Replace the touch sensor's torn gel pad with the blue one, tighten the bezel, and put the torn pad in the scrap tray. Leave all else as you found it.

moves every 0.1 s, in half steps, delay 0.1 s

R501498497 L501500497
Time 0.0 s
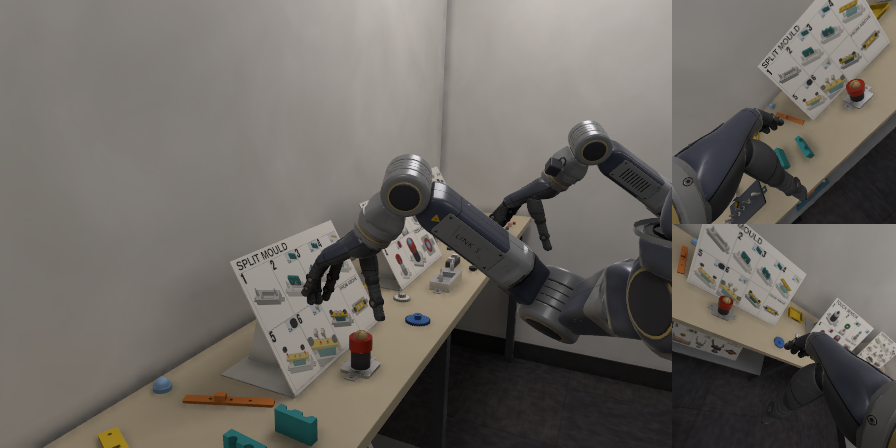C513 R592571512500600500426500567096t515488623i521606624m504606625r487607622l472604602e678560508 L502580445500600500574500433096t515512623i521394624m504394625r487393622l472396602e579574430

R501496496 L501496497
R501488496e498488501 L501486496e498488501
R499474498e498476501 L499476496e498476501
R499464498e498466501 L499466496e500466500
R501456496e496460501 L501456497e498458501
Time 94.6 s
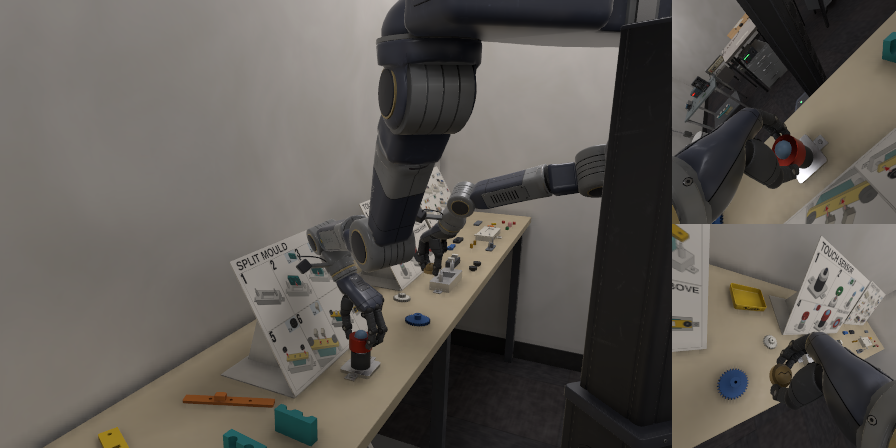C513 R560610580500600500467500594032t515523624i524569625m506571625r490543556l478542551e632536513 L509626511500600500433500574044t515483624i524424625m506424625r490457555l478458551e516557464

hold
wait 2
Lt501473493i499514497m500514496
Lt500494499i500503499m500503499
Lt500501500i500499500m500499500
Lt500502500i499498500m500498500
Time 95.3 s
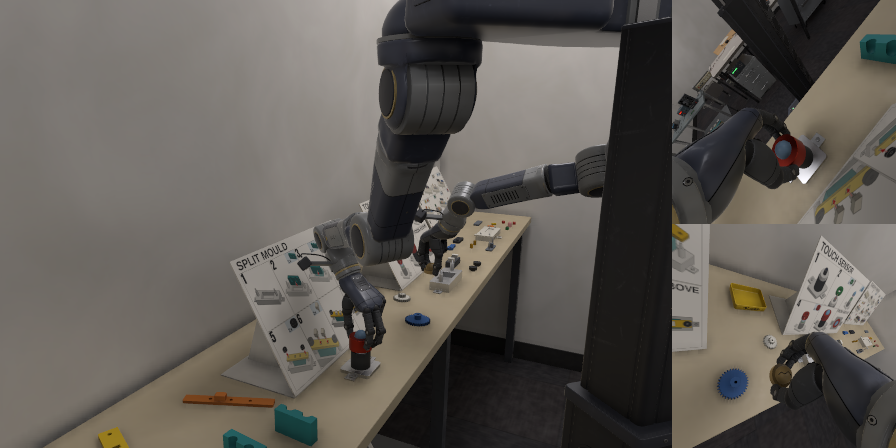C513 R560609580500600500467500594032t515523624i524569625m506571625r490543556l478542551e632536513 L509626511500600500434500576046t515484624i525423625m506423625r490457555l478458551e516557464

Lt500503500i499497500m500497500
Lt500506500i500495500m500496500r500501501l500500501
Lt500507500i500492500m500492500r500502504l500502504
Lt500504500i500496500m500496500r500503505l501503504
Lt500501500m500499500r500501506l500501503
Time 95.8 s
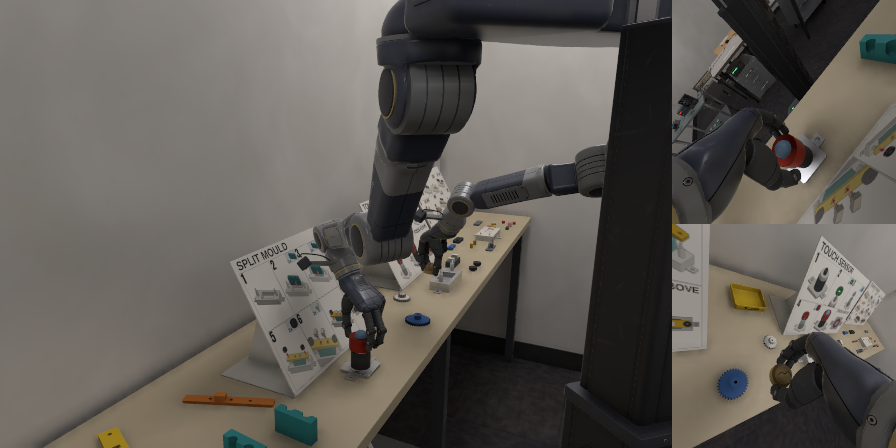C513 R560610580500600500467500594032t515523624i524569625m506571625r490543556l478542551e632536513 L509626511500600500434500576060t515491624i524415626m506415625r490458558l478459553e516557464

Lt500499500i500501500l500500502
L501498497500486500500i500501500r500500502l500500502
L501498497500446500500r500500502
L501498497500408500500r500500502l501500502
L501498496500392500500r500500502e527538446
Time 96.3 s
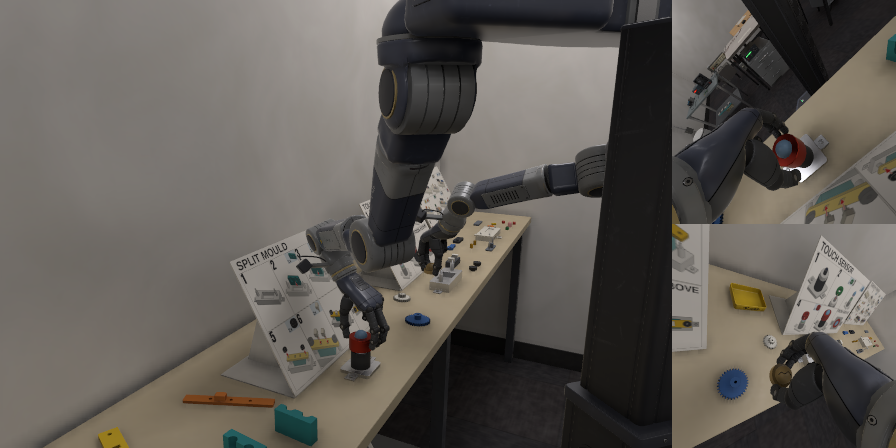C513 R560610580500600500467500594032t515523624i524569625m506571625r490543556l478542551e633536513 L510626511500600500416500555060t515491624i524416625m506416625r490459563l478461556e516558462

L501500496500390500500r500500502l500500502
L501500496500390500500
L501500497500390500500
L501500497500392500500l501500501
L501498497503392501500
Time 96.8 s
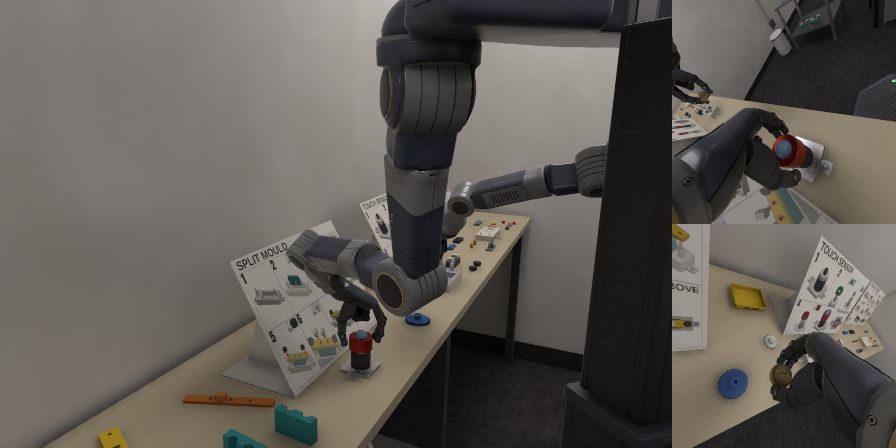C513 R560609580500600500467500594032t515523624i524569625m506571625r490543556l478542551e633536513 L509626511500600499410500456060t515491624i524416625m506416625r490459566l478461559e525569443

L501498497503398501500
L501500497500404500500
L502500499500414500500
L504500501503424501500
L504500501503428501500
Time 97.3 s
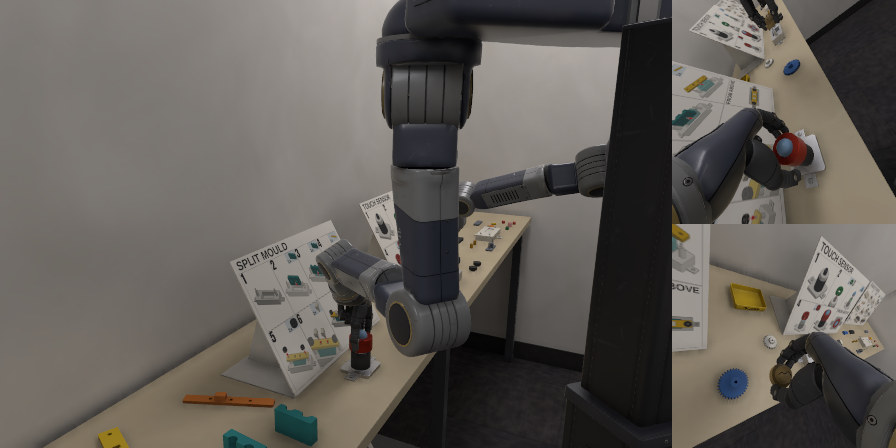C513 R560609579500600500467500594032t515523624i524569625m506571625r490543556l478542551e632536513 L509626510500600499486499401060t515491624i524416625m506416625r490459566l479461559e526572412

L504500499502430499500
L504500499502432499500
L504500499500432500500
L504500499500426500500
L500498500500420500500
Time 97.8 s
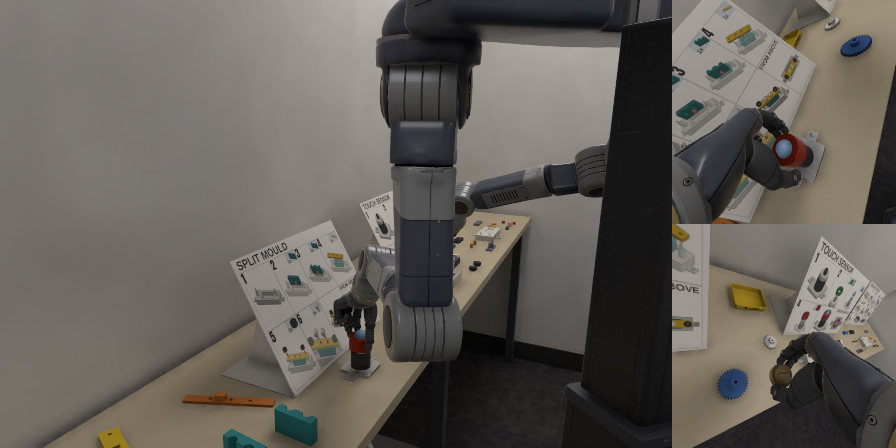C513 R560609580500600500467500594032t515523624i524569625m506571625r490543556l478542551e632536513 L510626510500600500543500410060t515491624i524416625m506416625r490459566l479461559e524572407

L500498500500414500500
L500500500500404500500
L500500500500394500500
L499498498500388500500e546490603
L501498497498388501500
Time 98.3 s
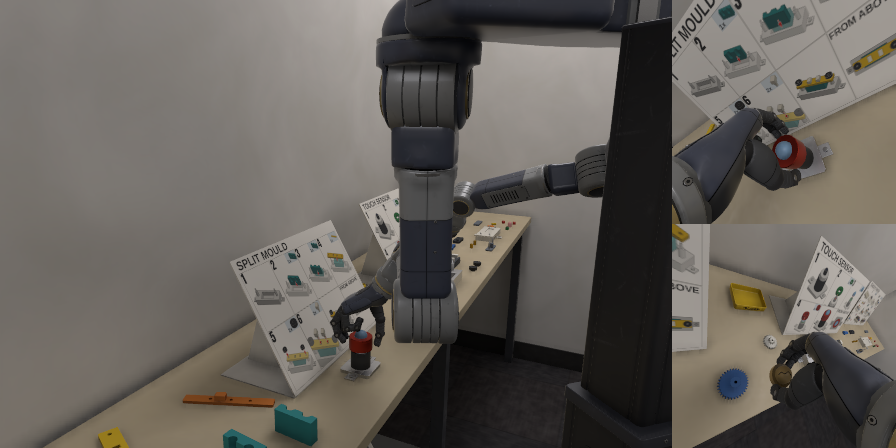C513 R560609580500600500467500594032t515523624i524569625m506571625r490543556l478542551e632536513 L509626511500600501597500476060t515491624i524416625m506416625r490459566l479461559e528573422

L503500497497390499500
L501500496499388498500
L501498496499388498500
L501498497497398499500
L501498497497436499500
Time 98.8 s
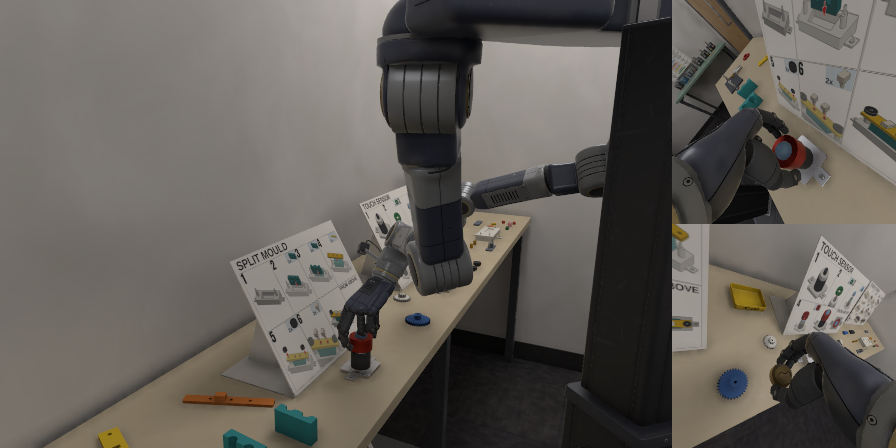C513 R560610580500600500467500594032t515523624i524569625m506571625r490543556l478542551e632535513 L509626511500600501570500572059t515491624i524416625m506416625r490459566l479461559e538564450

L501498497
L501498496
L501498497502500499500
hold
L499498498t500495500i500504500m500504500
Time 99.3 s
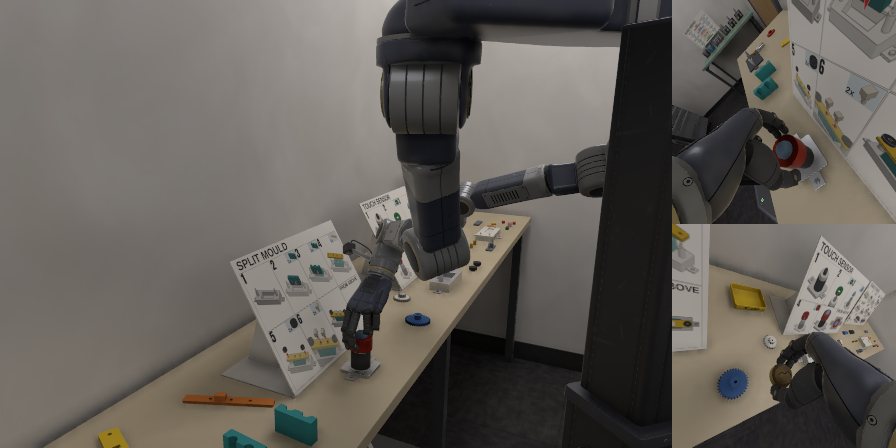C513 R560609579500600500467500594032t515523624i524569625m506571625r490543556l478542551e633536513 L510626511500600500555500583059t515491624i524416625m506416625r490459566l479461559e538560458

Li500505500m500505500
Lt500495500i500505500m500505500
Lt500496500i500505500m500505500
Lt500496500i500505500m500505500
Lt500501500i500501500m500502500
Lt501486498i499506499m500506498r500500499l500500499
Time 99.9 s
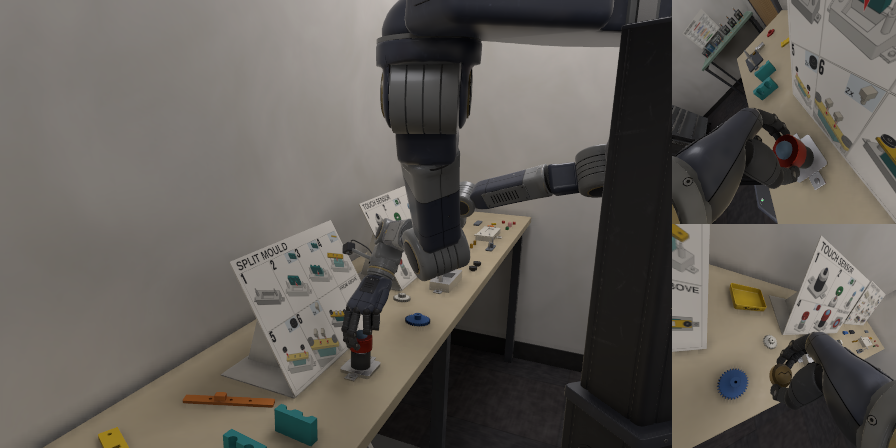C513 R560609580500600500467500594032t515523624i524569625m506571625r490543556l478542551e632535513 L510626510500600500555500583048t515486624i524423626m506423626r490459566l479461559e538560458

Lt502471494i498513498m500513496r500500497l500500497
L499500498500508500500t503460488i498520496m500519494
L499500498500544500500r500500497l501500497
L499500496500584500500t503460487i498522495m499521493r500500497
L499500496500602500500t504461487l500499498
L499500496500606500500r500500497l500500498
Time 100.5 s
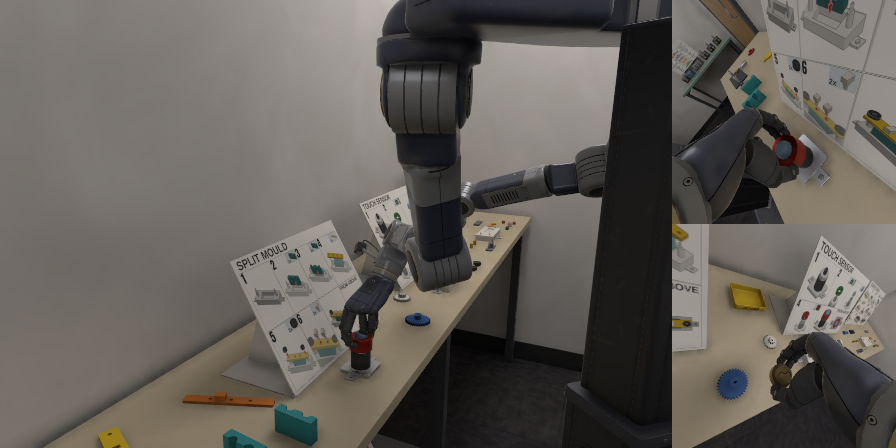C513 R560610580500600500467500594032t515523624i524569625m506571625r490543556l478542551e632535513 L510626511500600500579500562044t515483624i524424625m506424625r490459562l479460556e538565450

L499500498500606500500
L499500498501606502500t503460486r500499497l500499498
L499500498503606501500
L499500498502604499500
L499500498500598500500r499499498l500499498
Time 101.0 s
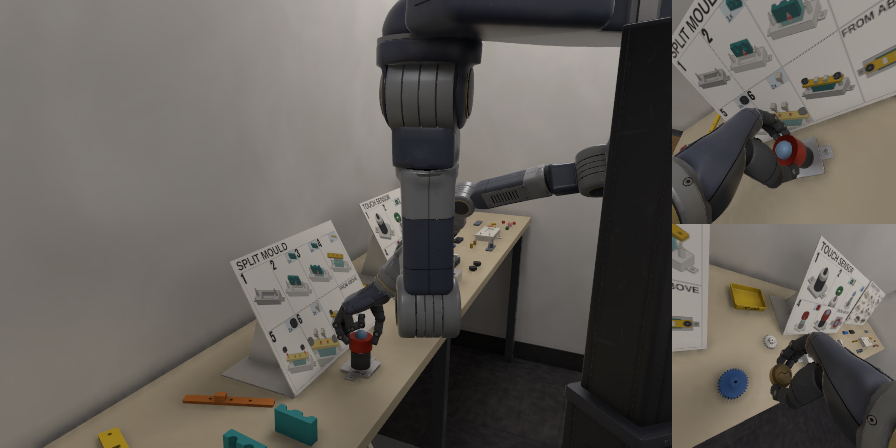C513 R560609580500600500467500594032t515523624i524569625m506571625r490543556l478542551e632535513 L510626511500600500594500467043t515483624i524424625m505424625r490459558l479459553e528572422

L501500497500592500500
L501500496502584499500
L499500496502576499500
L499500496500572500500
L499500496500570500500
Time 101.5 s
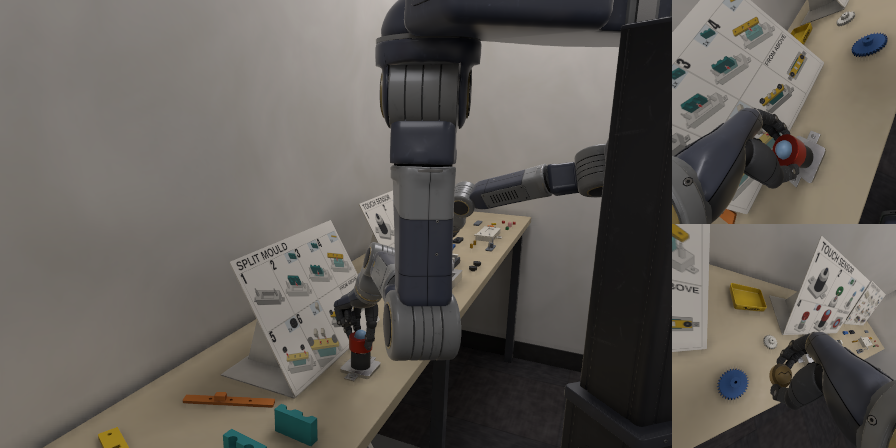C513 R560610580500600500467500594032t515523624i524569625m506571625r490543556l478542551e632535513 L510626511500600500539499408043t516483624i524424626m505424625r490458556l478458551e524572408

L499500498500568500500
L499500498500566500500
L499500496499572498500
L499500496499580498500
L499500498501588497500
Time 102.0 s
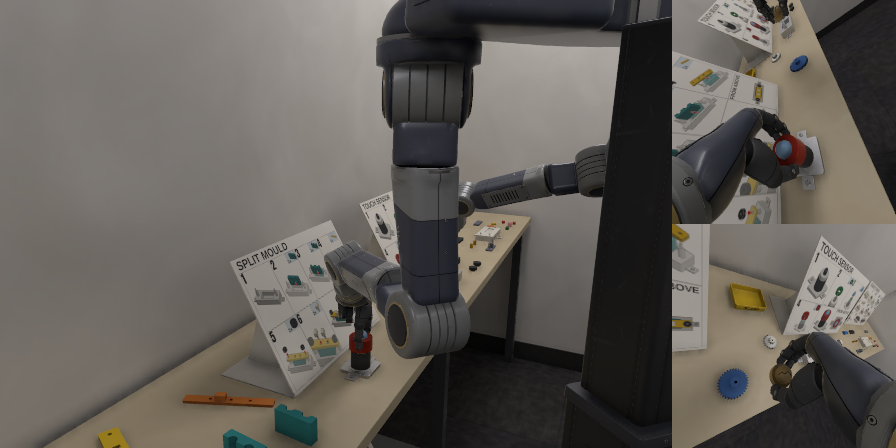C513 R560609580500600500467500594032t515523624i524569625m506571625r490543556l478542551e632535513 L510626511499600499474499403043t516483624i524424626m505424625r490458556l478458551e527572414

L499500498499598498500e508490616
L499500498500604500500
L501500497499606498500
L499500498497606499500
L499500498498606501500t502460487m501520494r500499500
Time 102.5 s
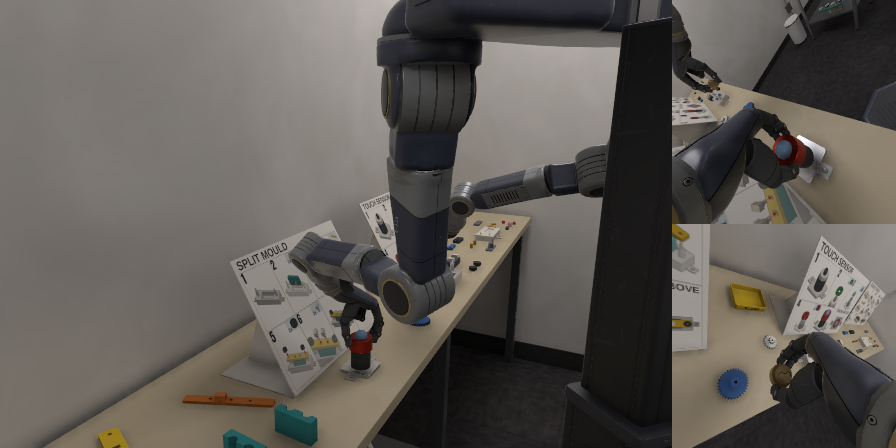C513 R560609580500600500467500594032t515523624i524569625m506571625r490543556l478542551e632536513 L510627511500600501408500461043t516483624i524424625m505424625r490458556l478458551e526569441

L501500497498604501500
L499498498498596501500
L499498498498584501500
L499500496498568501500
L499500496500556500500t498460487
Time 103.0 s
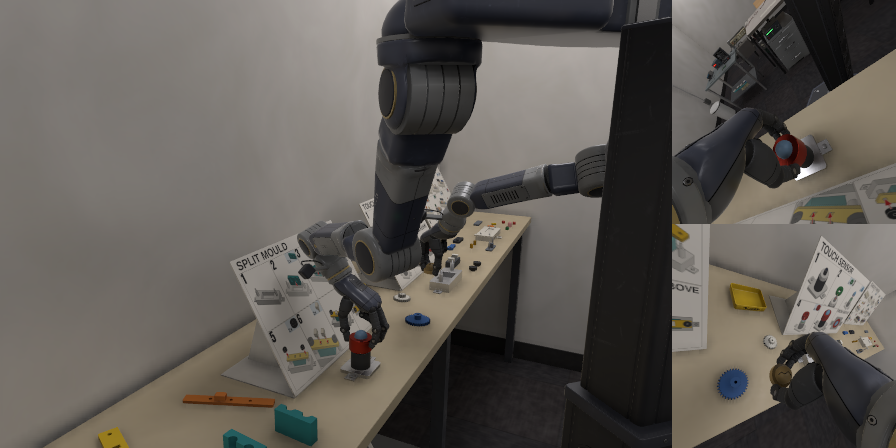C513 R560610580500600500467500594032t515523624i524569625m506571625r490543556l478542551e632536513 L510627511500600501413500549044t518483624i524424626m506424625r490457556l478458551e517560459

L498498494500544500500
L496500495498532501500t493460486m501518493
L496500495
hold
Lt490460486m501517494
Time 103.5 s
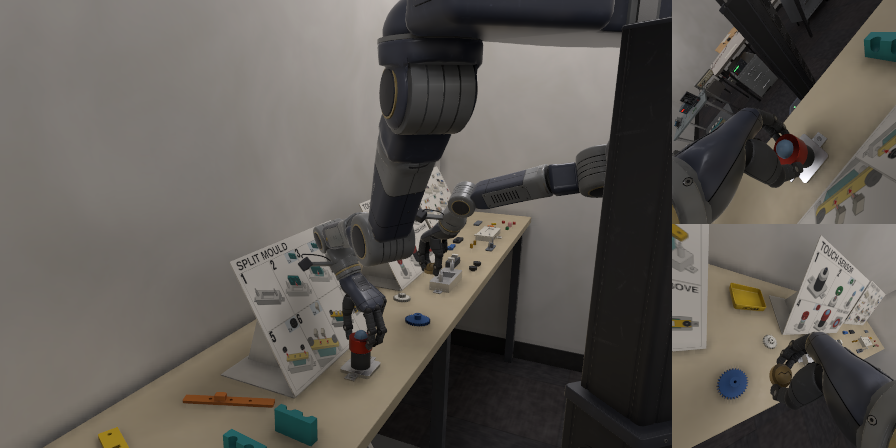C513 R560610580500600500467500594032t515523624i524569625m506571625r490543556l478542551e633536513 L510627511500600500433500574043t522483624i523423626m505426625r490457556l478458551e516557464

hold
Lt493471492i499516497m501512496
Lt497491499i500505499m501504499
Lt500501500i500499500m500499500
Lt500502500i500498500m500498500
L496498495500504500500t500503500i500497500m500497500
L499498496t499505500i500496500m500497500
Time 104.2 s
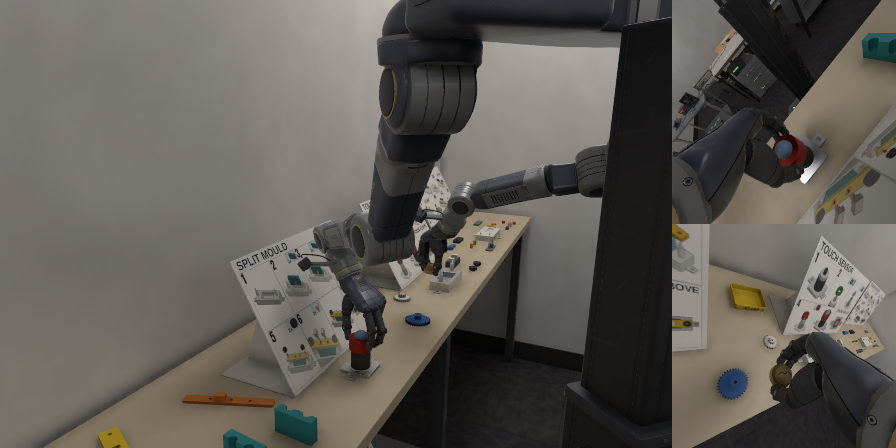C513 R560609580500600500467500594032t515523624i524569625m506571625r490543556l478542551e632536513 L509627511500600500434500575049t522485624i523421626m505422625r490457556l478458551e516557464

Lt496511500i500489500m501488500r500502504l500501501
Lt495508500i501493500r500501504l501502505
Lt495504500m501494500r500502507l500502504
Ll501502504
L499496498500494500500t498500500r500501505l500501505
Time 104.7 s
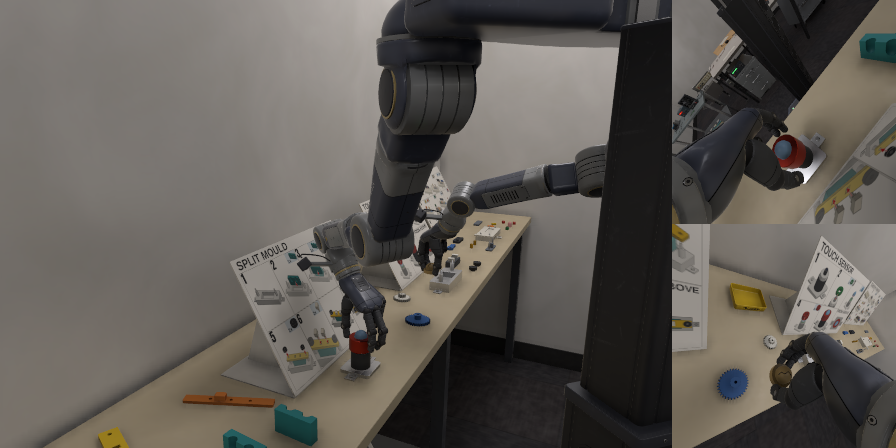C513 R560609580500600500467500594032t515523624i524569625m506571625r490543556l478542551e632536513 L509627511500600500435500576067t517494625i524412626m506411626r490459562l478460555e516557464

L499484498500476500500r500500502
L501472496500454500500r500500502
L501460496500438500500t499499500e518522472
L499450492500426500500e524524466
L493442481500418500500e525530453
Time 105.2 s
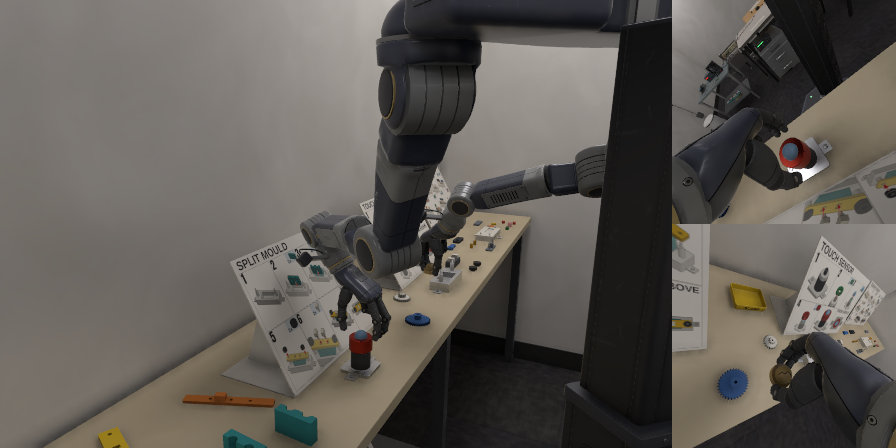C513 R560610580500600500467500594032t515523624i524569625m506571625r490543556l478542551e633536513 L509620511500600500411500546067t515494625i524412626m506412626r490460566l478461559e518560459

L487442469500412500500e528532441
L480448456500408500500
L475454449499406498500
L472458446499408498500
L473460448500410500500
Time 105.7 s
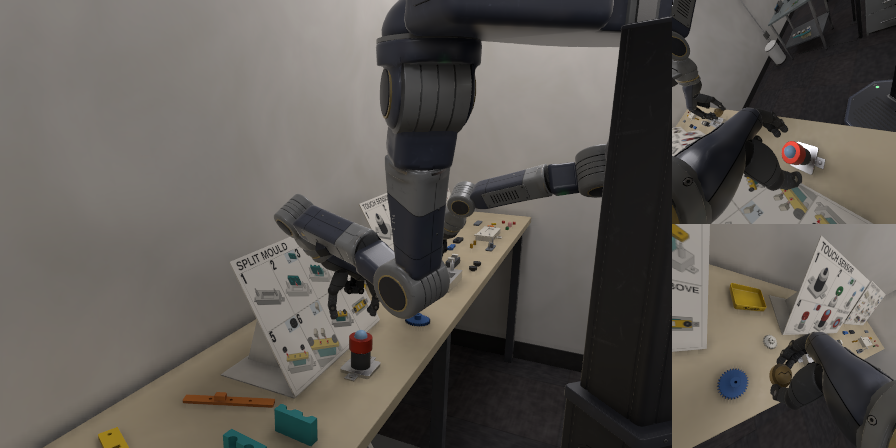C513 R560609580500600500467500594032t515523624i524569625m506571625r490543556l478542551e632536513 L504606501500600500407500464066t515494625i524412626m506412626r490460566l478461559e526569441

L477464453500416500500
L481470460500424500500
L487476469500434500500
L489482476502448499500
L495490487502472499500
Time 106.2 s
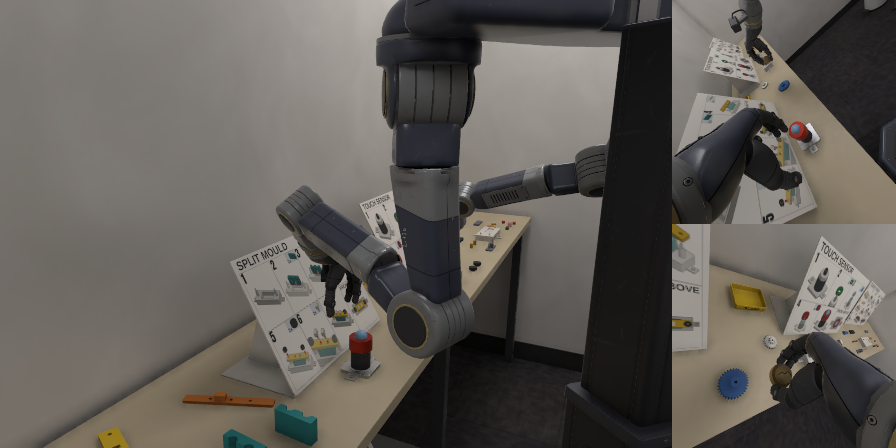C513 R560609579500600500467500594032t515523624i524569625m506571625r490543556l478542551e632536513 L499597490500600500453500412066t515494625i524412626m506412626r490460566l478461559e529573415

hold
hold
hold
hold
hold
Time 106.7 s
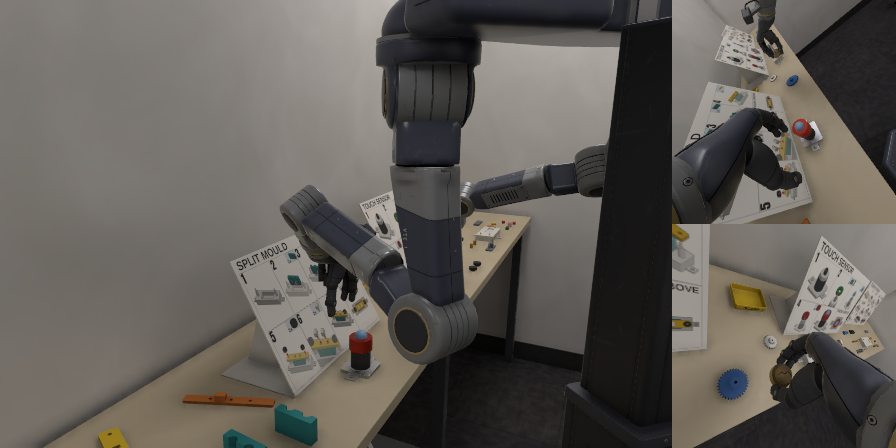C513 R560610580500600500467500594032t515523624i524569625m506571625r490543556l478542551e632535513 L498597489500600500460500408066t515494625i524412626m506412626r490460566l478461559e528572410

L502500495
hold
hold
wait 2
R503498497 B500499501
B500499502
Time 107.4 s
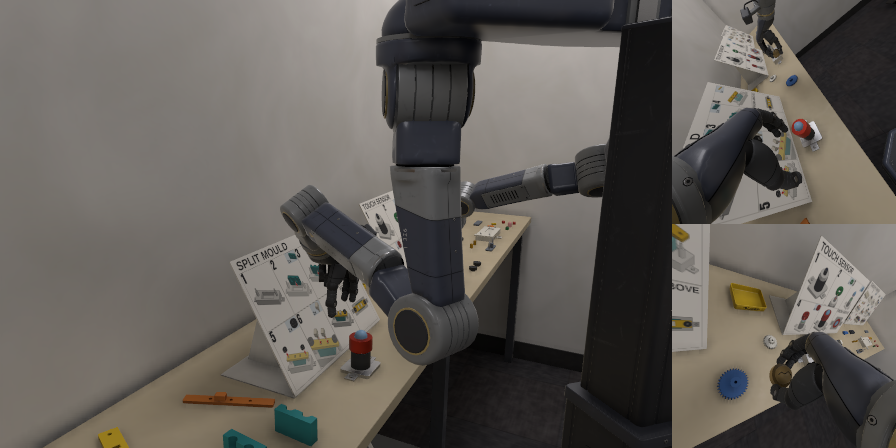C513 R560609580500600500467500594032t515523624i524569625m506571625r490543556l478542551e633536513 L498597489500600500460500408066t515494625i524412626m506412626r490460566l478461559e529572409

R505498496500502500500 B500498503
R505498496 B500498503
R508498497500502500500 B501497504
R508500497500502500500 B501496505
R507500495500502500500 B501496507
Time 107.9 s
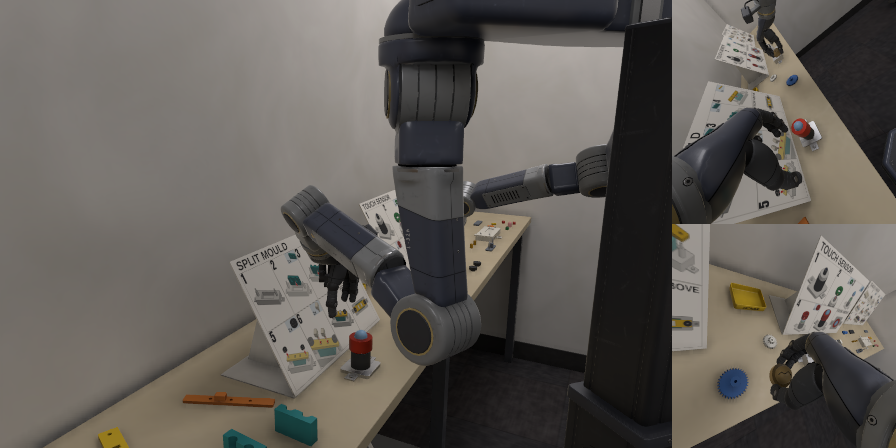C513 R560609579500600500467500594032t515523624i524569625m506571625r490543556l478542551e633536514 L498597488500600501461500408066t515494625i524412626m506412626r490460566l478461559e529572409

R509498495500504500500 B501496507
R511496494500504500500 B501495508
R513498495500504500500 B501494509
R513500495500504500500 B501494510
R513498495500504500500 B501493510
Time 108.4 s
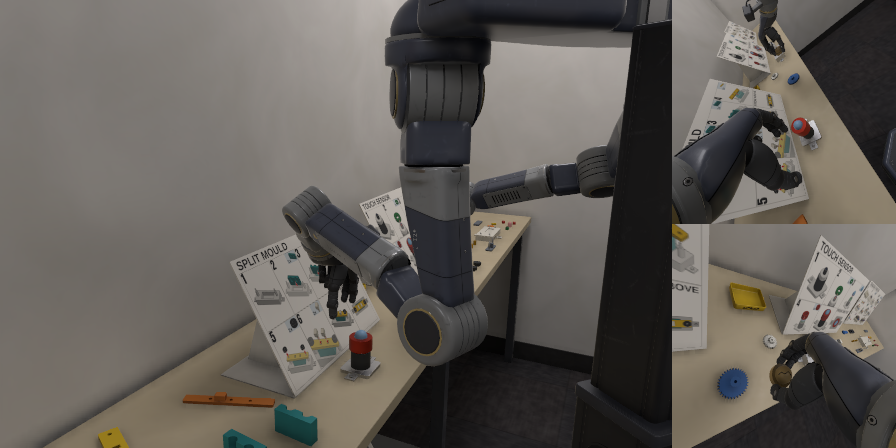C513 R560609579500600500467500594032t515523624i524569625m506571625r490543556l478542551e635536516 L499597487500600500464500407066t515494625i524412626m506412626r490460566l478461559e532572409

R515498495500504500500 B502493511
R517498494500504500500 B502492512
R515500495500506500500 B502492513
R517500494500506500500 B502491513
R519498493500506500500 L501498497 B502491514
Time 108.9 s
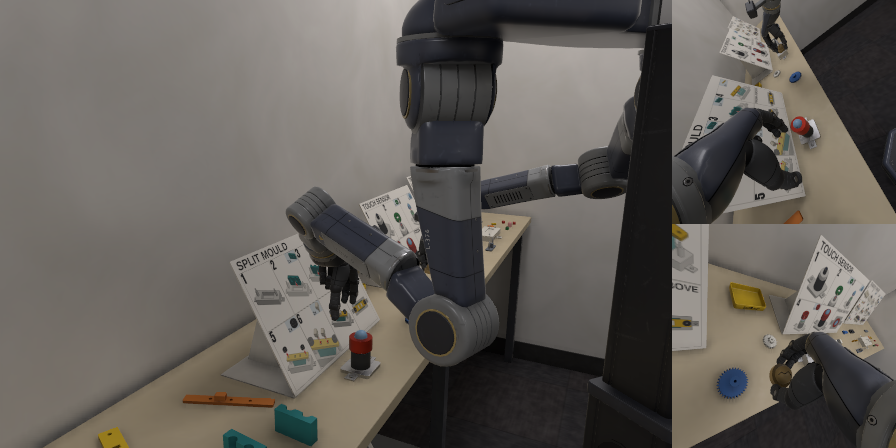C513 R560610580500600500467500594032t515523624i524569625m506571625r490543556l478542551e637538519 L499597486500600500468500405066t515494625i524412626m506412626r490460566l478461559e536572409

R521498493500506500500 B502490515
R521498493500506500500e513498500 B502490516
R521498493500506500500 B502489516
R521498494500508500500 B502489517
R523500492500508500500 B502489518
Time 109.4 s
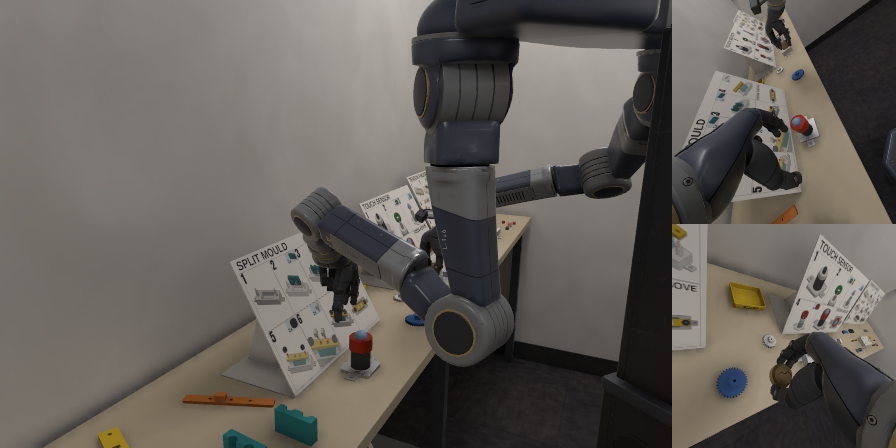C513 R561609580500600500467500595032t515523624i524569625m506571625r490543556l478542551e641539525 L500597483500600500474500403066t515494625i524412626m506412626r490460566l478461559e542572409

R523498492500508500500 B502488519
R522498490500508500500 B503488519
R524500491500508500500 B503488519
R525500493499508498500 B503487520
R524498491499508498500 B503486521
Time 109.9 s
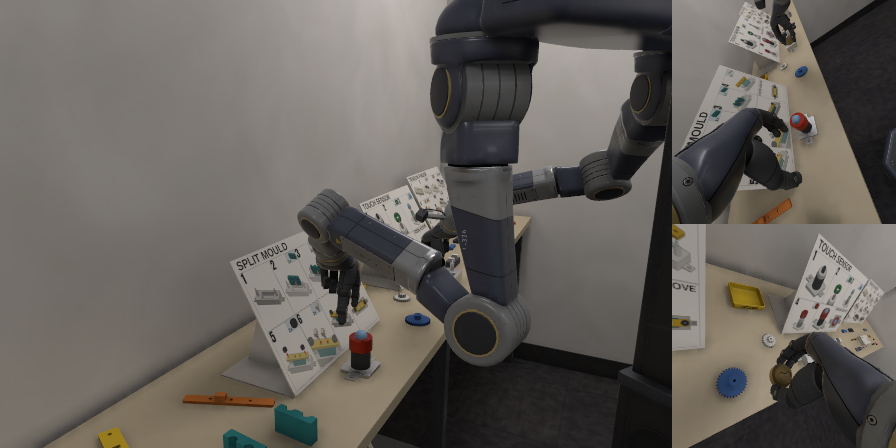C513 R561609580500600500468500595032t515523624i524569625m506571625r490543556l478542551e643540529 L501597481500600500480500402066t515494625i524412626m506412626r490460566l478461559e547572409

R526498490500508500500 B503486521
R529500492500508500500 B503486521
R528500490500508500500e519504495 B503486522
R528498490500510500500e518502496 B503486523
R526498490500510500500 B503486523
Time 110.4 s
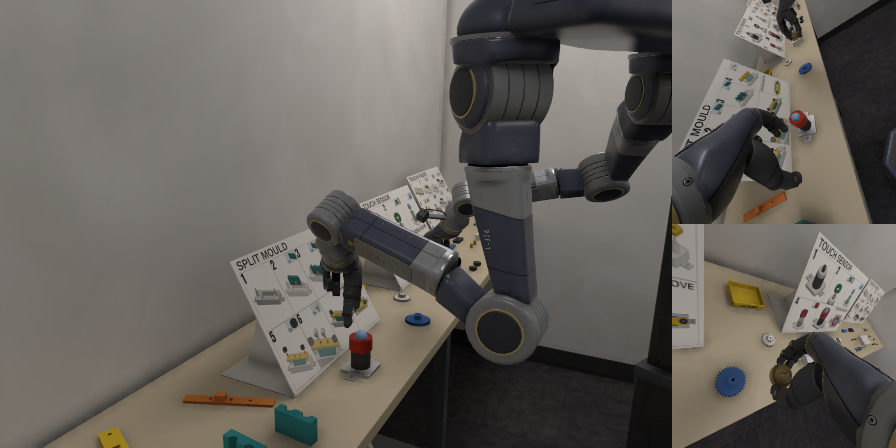C513 R562610580500600500468500595032t515523624i524569625m506571625r490543556l478542551e646542537 L503597477500600500489500401066t515494625i524412626m506412626r490460566l478461559e556572411

R526498490500510500500 B503485523
R529498492502510499500 B503485523
R530498489500510500500 B504485524
R530500489500510500500 B504484524
R529500492500510500500 B503484524
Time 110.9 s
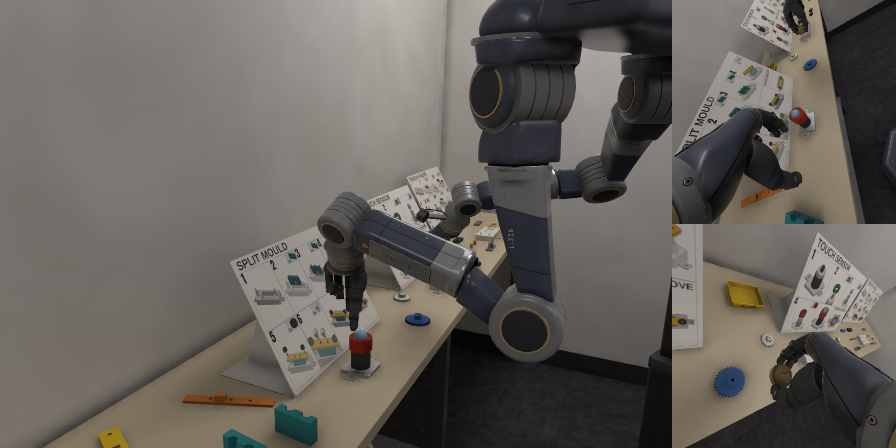C513 R562609580500600500468500595032t515523624i524569625m506571625r490543556l478542551e648545544 L505596474500600500498500400066t515494625i524412626m506412626r490460566l478461559e564572413

R531500491499508498500 B503484525
R532498488499510498500e519504493 B504484525
R530498489500510500500e519504493 B504484525
R531500491500510500500e520506491 B503484525
R530500489500510500500e520508491 B503484525
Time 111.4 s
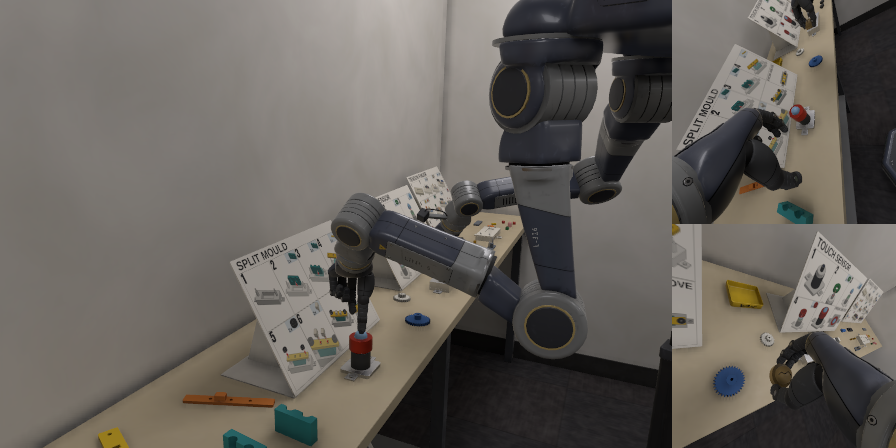C513 R562609580500600500468500595032t515523624i524569625m506571625r490543556l478542551e649546551 L507597472500600500507500400066t515494625i524412626m506412626r490460566l478461559e570572415

R532498488500510500500e519508489 B504484525
R532498488500510500500e519506489 B504484525
R530498489500510500500 B503484525
R530500489500510500500 B503484525
R530500489500512500500 B504484525
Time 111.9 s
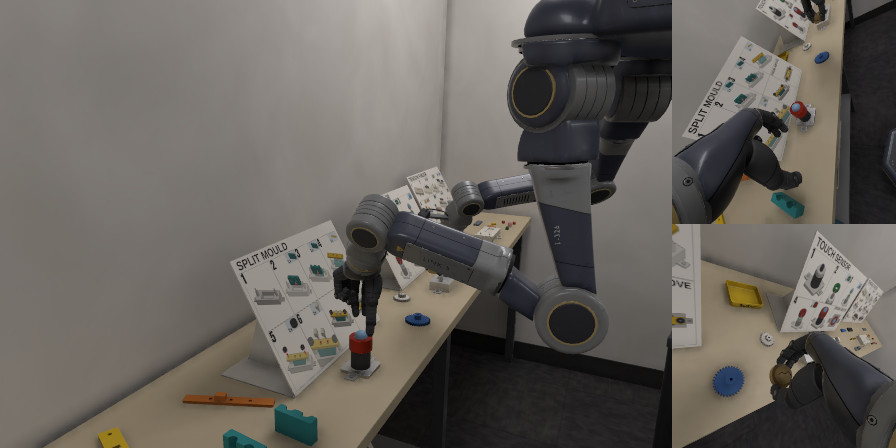C513 R562609580500600500468500595032t515523624i524569625m506571625r490543556l478542551e650548558 L510597469500600500516500401066t515494625i524412626m506412626r490460566l478461559e578572419

R531498491500512500500 B504484525
R531498491499510498500 B504484525
R530500489499510498500 B503484525
R530500489500510500500 B503484525
R530498489500510500500 B503484524
